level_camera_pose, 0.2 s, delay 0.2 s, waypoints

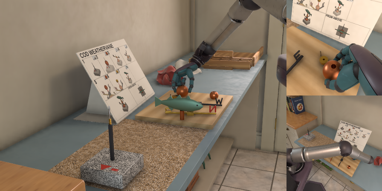R 160 409 1470, -9 86 -50, -98 0 18, 31, tips 16 14 124, 15 77 125, 6 44 71, -10 40 63, -21 39 57. Base. Camera 1257, -1 28 96, 100 3 0
R540602617491586450402500518031t500500500i500500500m500500500r500500500l500500500 B500500500

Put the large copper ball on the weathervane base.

R539597617491587451402500518017t501521497i502478496m500500498r500500498l500500498
